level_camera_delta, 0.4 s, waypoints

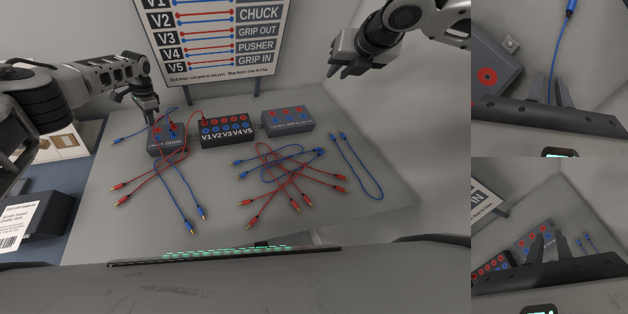R 274 232 417, 12 82 56, 98 0 -20, 24. L -333 443 441, -19 96 -18, -67 0 74, 23. Base. Head -3 57. Camera 460, 0 84 54, 100 0 0

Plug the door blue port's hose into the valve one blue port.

R500500500 L498416497514449490500 B500500500 E500499
